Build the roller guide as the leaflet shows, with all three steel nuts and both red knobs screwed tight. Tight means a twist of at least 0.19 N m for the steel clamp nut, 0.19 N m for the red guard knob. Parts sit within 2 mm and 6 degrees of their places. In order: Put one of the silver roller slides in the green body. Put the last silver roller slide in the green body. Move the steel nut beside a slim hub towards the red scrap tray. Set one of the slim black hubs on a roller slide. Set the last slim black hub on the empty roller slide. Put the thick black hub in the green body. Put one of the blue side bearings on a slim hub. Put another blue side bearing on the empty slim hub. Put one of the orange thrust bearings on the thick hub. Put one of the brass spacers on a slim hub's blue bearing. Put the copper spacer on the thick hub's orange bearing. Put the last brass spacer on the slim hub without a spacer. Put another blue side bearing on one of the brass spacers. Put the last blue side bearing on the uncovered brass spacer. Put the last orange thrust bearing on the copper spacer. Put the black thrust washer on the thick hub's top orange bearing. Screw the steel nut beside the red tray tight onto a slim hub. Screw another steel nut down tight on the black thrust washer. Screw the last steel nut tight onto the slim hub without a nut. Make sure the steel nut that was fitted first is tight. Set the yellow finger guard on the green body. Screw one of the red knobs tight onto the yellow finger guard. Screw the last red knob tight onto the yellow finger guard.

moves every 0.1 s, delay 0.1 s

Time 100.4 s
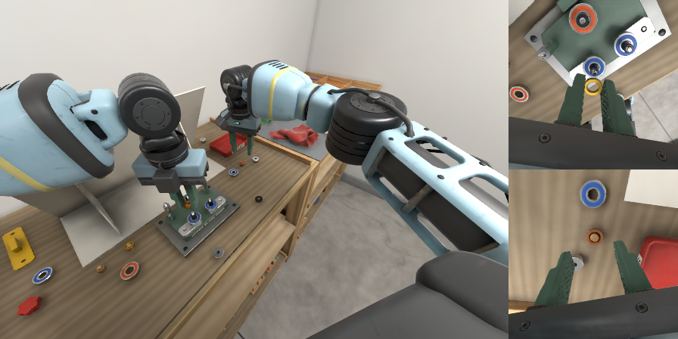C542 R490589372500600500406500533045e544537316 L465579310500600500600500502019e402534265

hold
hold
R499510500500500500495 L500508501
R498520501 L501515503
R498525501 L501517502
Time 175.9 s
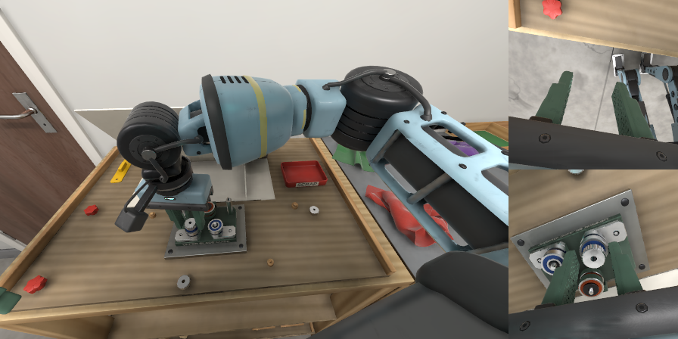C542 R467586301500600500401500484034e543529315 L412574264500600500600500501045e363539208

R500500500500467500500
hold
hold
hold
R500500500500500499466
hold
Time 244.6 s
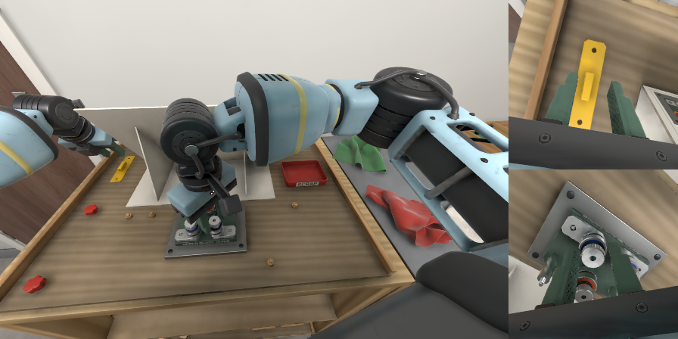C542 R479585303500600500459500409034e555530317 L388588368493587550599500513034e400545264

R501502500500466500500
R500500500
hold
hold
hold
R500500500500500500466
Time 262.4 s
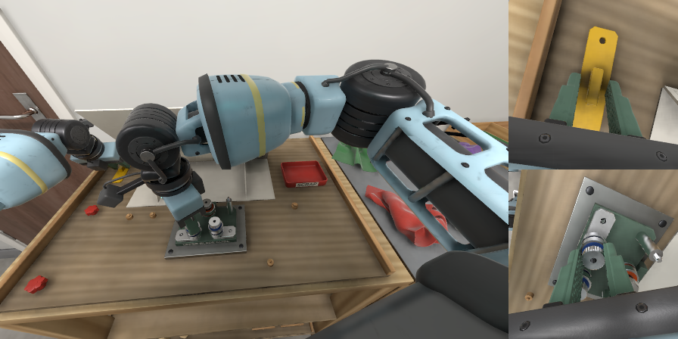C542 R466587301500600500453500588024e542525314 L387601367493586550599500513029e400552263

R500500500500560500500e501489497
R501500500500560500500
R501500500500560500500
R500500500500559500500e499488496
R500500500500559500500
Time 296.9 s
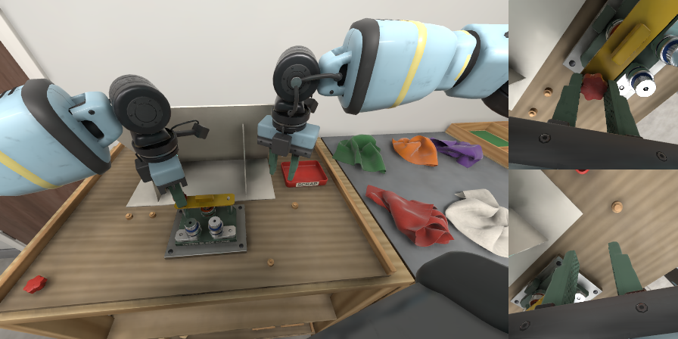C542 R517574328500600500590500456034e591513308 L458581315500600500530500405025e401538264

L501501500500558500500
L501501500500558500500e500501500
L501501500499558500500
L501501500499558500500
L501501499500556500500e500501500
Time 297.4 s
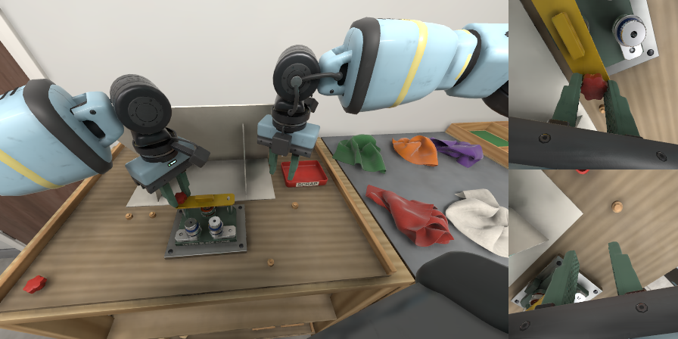C542 R517574328500600500590500456034e591513308 L458581315499600500429499430025e402539265

L501501499500538500500
L501501499499516500500
hold
hold
L500501499500499500514
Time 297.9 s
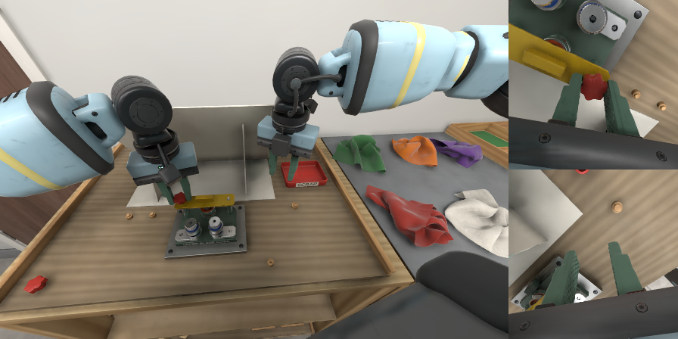C542 R517574328500600500590500456034e591513308 L458581315499600500405499468025e402539265

hold
hold
hold
L500499500500498500500
L500499500500481500500
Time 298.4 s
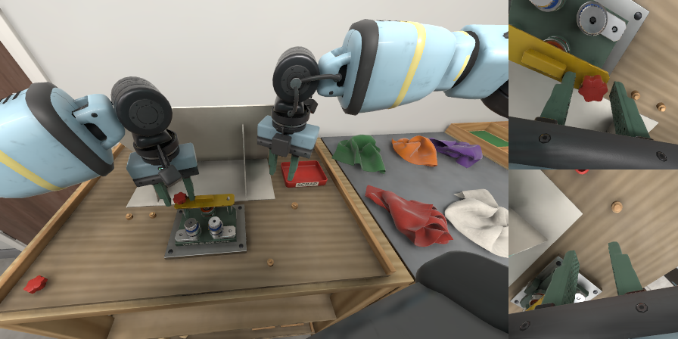C542 R516574328500600500590500456034e591513308 L458582315499600500406499467039e401539264

L500500500500458500500
L500500500500445500500e500498500
L500500500500442500500
L500500500500443500500e499497499
L500500500500442500500
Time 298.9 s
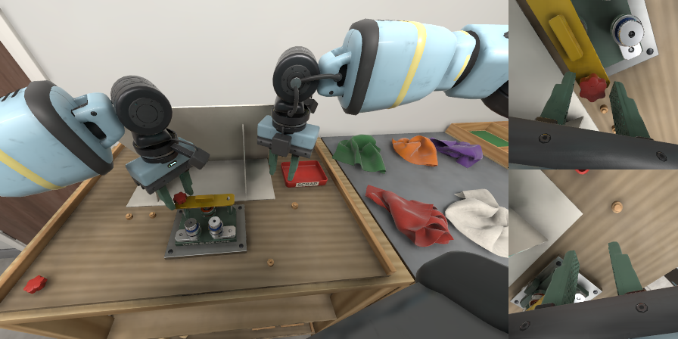C542 R517574328500600500590500456034e591513308 L458581315500600500463500407039e401538264

L500500500500442500500
L500500500500442500500e499497499
L500500500500443500500
L500499500500442500500
L500500500500442500500e499497499
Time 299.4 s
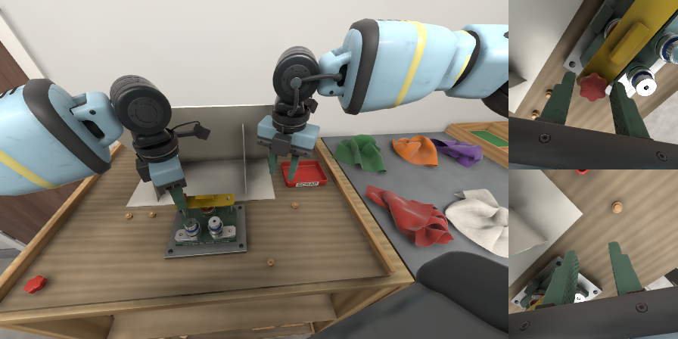C542 R517574328500600500590500456034e591513308 L458581315500600500565500424039e401537264

L500500500500442500500
L500500500500442500500
L500500500500442500500e501496500
L500500500500442500500
L500500501500443500500e500494499
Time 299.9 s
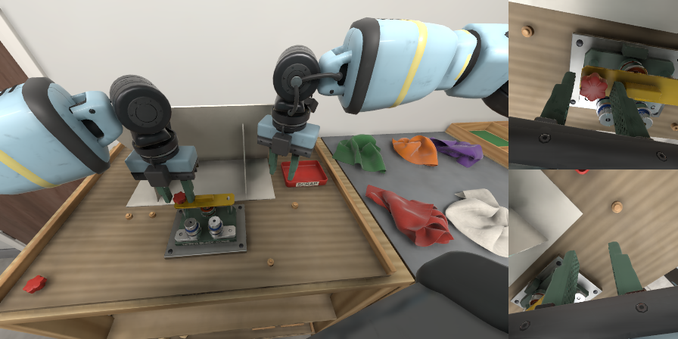C542 R516574328500600500590500456034e591513309 L458582315500600500597500523039e401536264

L500502500500442500500
L501499500501442500500
L500500500500442500500e499497499
L500500500500443500500
L500500500500442500500
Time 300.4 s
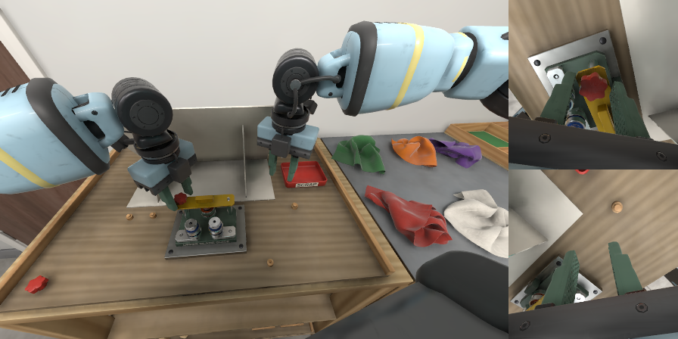C542 R517574328500600500590500456034e591513308 L458581315500600500525500597039e401534264

L501499500500444500500e500495499
L500500500500461500500
hold
L500500500500497500500
hold
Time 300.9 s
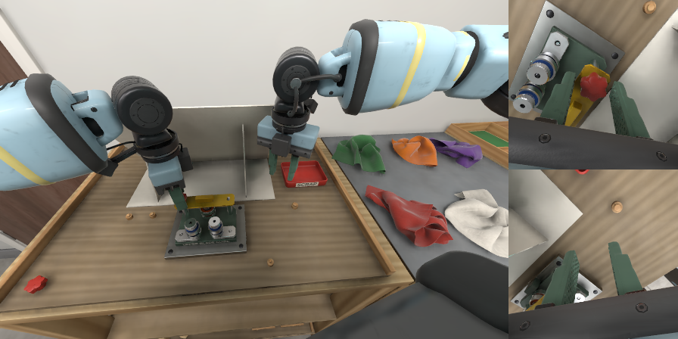C542 R516574328500600500590500456034e591513309 L458581315500600500459500591039e401532264

hold
L500500500500501500460
hold
hold
hold
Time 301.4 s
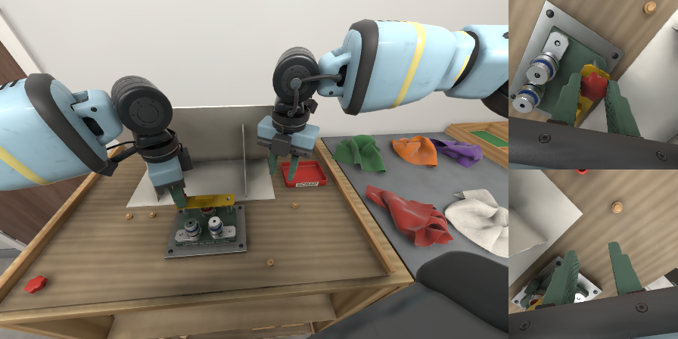C542 R516574328500600500590500456034e591513308 L458581315500600500459500591026e401532264

L500500500500501500500
L500500500500519500500
L500500500500543500500
L500500500500555500500e500501500
L500500500500557500500
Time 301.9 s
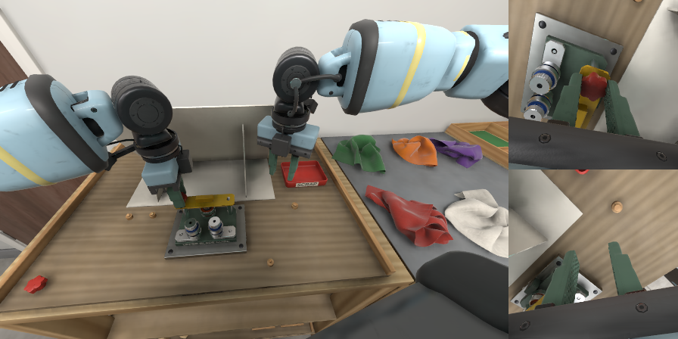C542 R516574328500600500590500456034e591513309 L458581315500600500500500600026e401533264

L500500500500558500500
L500500500500557499500
L500500500500557499500e499503500
L500500500500558500500
L500500500500558500500
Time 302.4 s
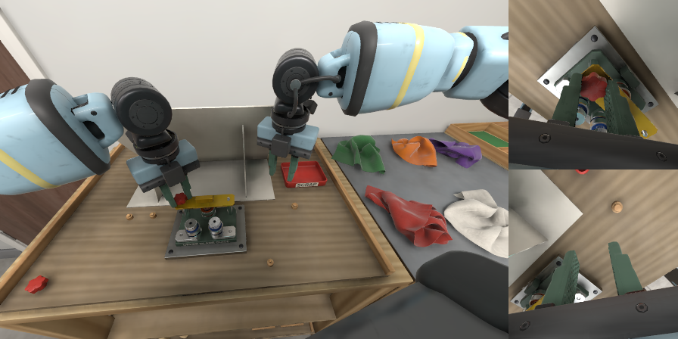C542 R516574328500600500590500456034e591513309 L458581315500600500589500547026e401536264

L500500500500558500500e501502501
L500500500500557500500
L500501500500558499500
L501501500500558499500e501502501
L501501500500558500500
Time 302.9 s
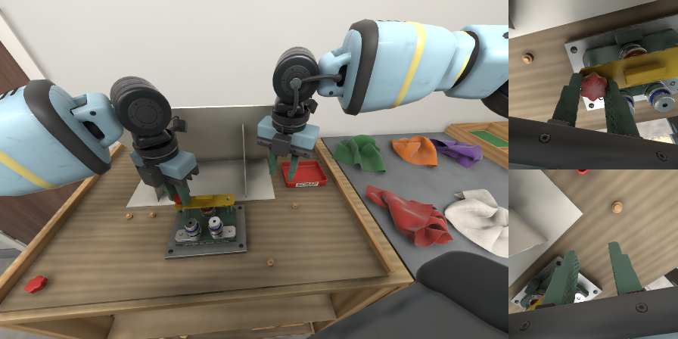C542 R516574328500600500590500456034e591513309 L458581315500600500582500443026e401537264

L501501500500558500500
L501501500500558500500e501501501
L501501500500558500500
L501501499500558500500
L501501499499557500500
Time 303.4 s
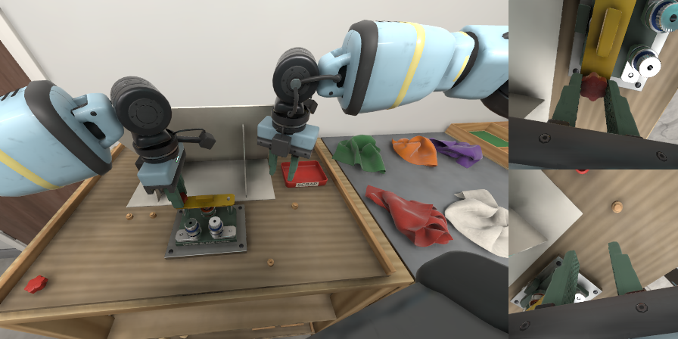C542 R517574328500600500590500456034e591513309 L458581315500600500487500401026e401539264

L501501499499558500500e501501501
L501501499500559500500
L501501499500557500500
L501501498499538500500
L501501498499515500500
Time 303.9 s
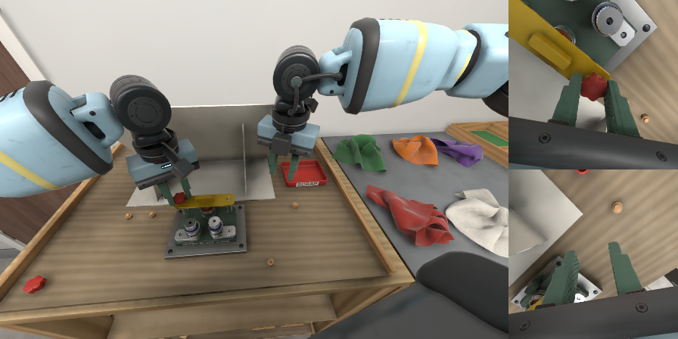C542 R517574328500600500590500456034e591513308 L458581315500600500408500461026e402539264

hold
hold
L500501498499500500514
hold
L500500499
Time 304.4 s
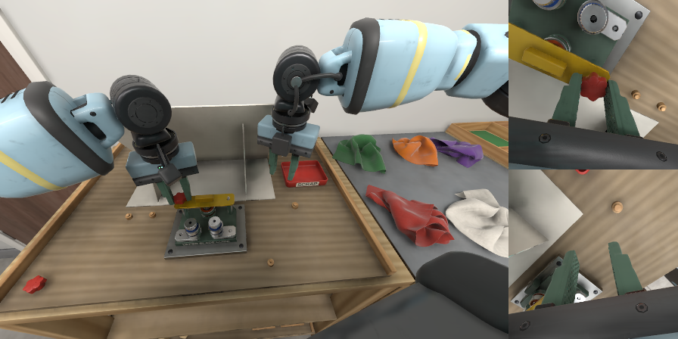C542 R517574328500600500590500456034e591513308 L458581315500600500405500468038e401540264

hold
L500500500500498500500
L500500500500480500500e499496499
L500500500500456500500
L500500501500444500500
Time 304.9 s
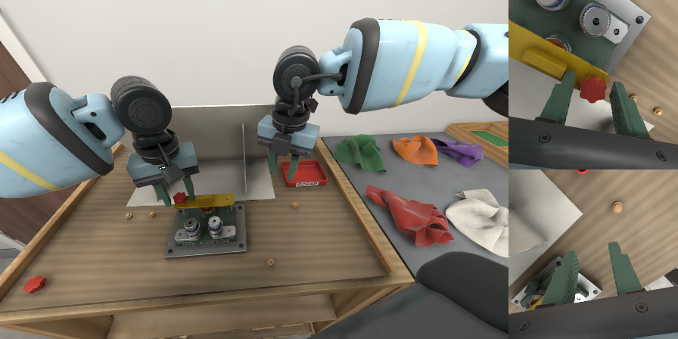C542 R517574328500600500590500456034e591513308 L458581314500600499414499448040e401539264

L500500501500441500500e499497499
L500500500500441500500
L500499500500442500500
L500500500500442500500
L500500500500441500500e499496499
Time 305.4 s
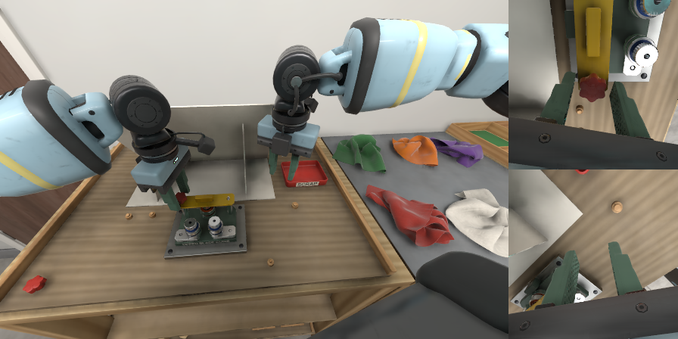C542 R517574328500600500590500456034e591513308 L458581315500600500508500400040e401538264

L500500500500441500500
L500500500499441500500
L500500500500441500500e502497501
L500500500500442500500
L500500500500441500500e499496499
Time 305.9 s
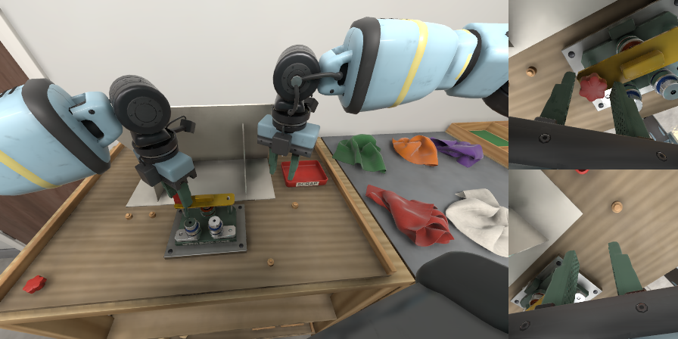C542 R516574328500600500590500456034e591513308 L458581315500600500593500463040e401537264

L500501500500442500500
L500499501500441500500
L500499500500442500500e500494499
L500501500500442500500
L500500500500441500500
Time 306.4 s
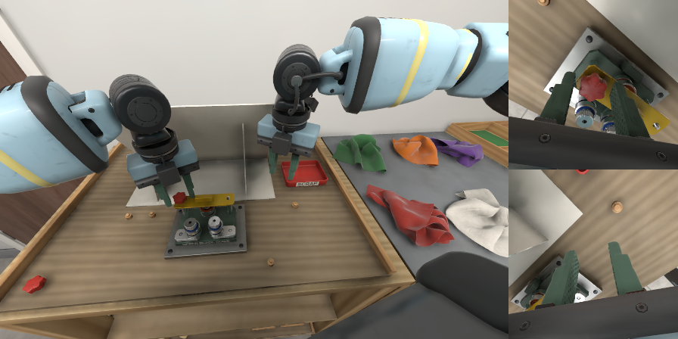C542 R517574328500600500590500456034e591513308 L458581315500600500574500567040e401534264

L500500500500441500500e500495499
L500499500500443500500
L500499500500461500500
L500501499500485500500
L500500500
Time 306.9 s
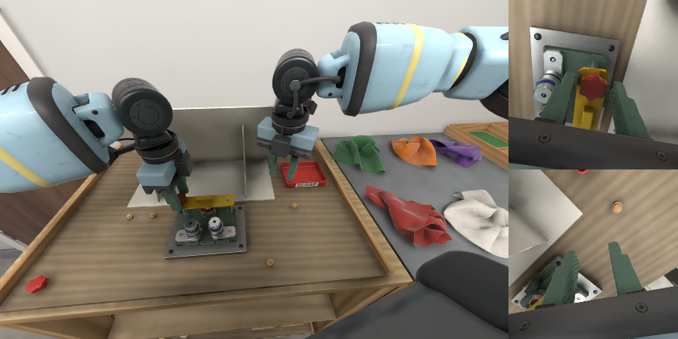C542 R516575328500600500590500456034e591513309 L458582315500600500494500600040e401534264

hold
L500500500500501500460
hold
hold
hold
